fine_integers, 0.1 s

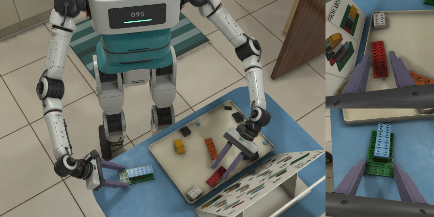R 549 -125 17, -5 73 -68, 100 7 0, 62. L 591 245 31, 43 -61 -67, -82 -58 0, 43. Base. Camera 1241 -133 1462, -56 12 -82, 18 98 3
54855,-12489,1695,-16699,-17862,-7261,6234,59056,24545,3143,22860,-11773,10126,4272,0,0,0

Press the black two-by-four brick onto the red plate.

54810,-12453,1401,-16716,-17881,-7244,5247,59154,24568,2450,22923,-11820,10050,272,-2,1,1
